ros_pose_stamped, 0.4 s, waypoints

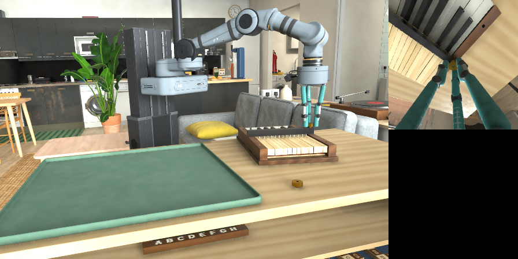R 705 106 93, 0 0 -100, -65 76 0, 25. Base. Camera 1149 -894 303, -71 68 -21, 70 72 -4
pose: {position: {x: 0.7049, y: 0.1058, z: 0.0928}, orientation: {x: -0.345, y: 0.938, z: 0.001, w: 0.002}}
gripper: {position: 0.0248}
base: {forward: 0.0000, left: 0.0000, turn_left: 0.000}

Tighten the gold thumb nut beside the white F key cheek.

pose: {position: {x: 0.7059, y: 0.1047, z: 0.0932}, orientation: {x: -0.222, y: 0.975, z: 0.001, w: 0.002}}
gripper: {position: 0.0152}
